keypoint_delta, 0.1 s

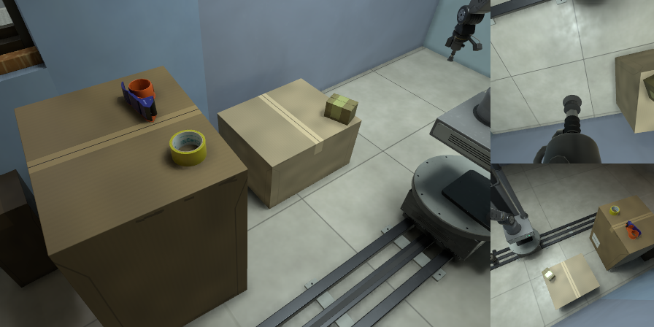R 884 811 1404, 0 100 0, -82 0 -57, 40. Base. Camera 1410, 0 72 70, 100 0 0

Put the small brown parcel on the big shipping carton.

R494501500
